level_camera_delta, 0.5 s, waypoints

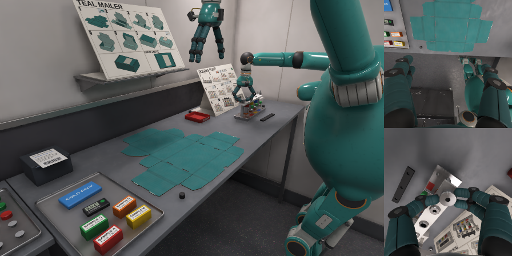R 295 355 1265, 0 100 1, -100 0 1, 24, tips 0 -23 130, 12 19 131, -12 17 131. L 55 64 760, -1 100 0, 62 1 78, 126, tips 0 75 145, 12 -74 147, -12 -74 147. Base. Camera 461, 0 38 92, 100 0 0

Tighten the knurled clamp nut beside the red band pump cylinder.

R500501500500566501480t500515493i500488494m500488494 L501500500500500500500 B500500500
